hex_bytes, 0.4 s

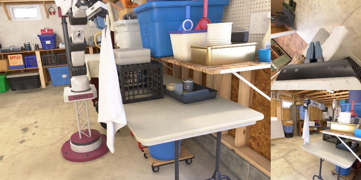R -168 -33 1083, 21 87 -45, -81 41 41, 3. Camera 1270, -2 27 96, 100 6 0

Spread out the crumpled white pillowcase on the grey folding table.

5F65FE91182E7CA82EF84
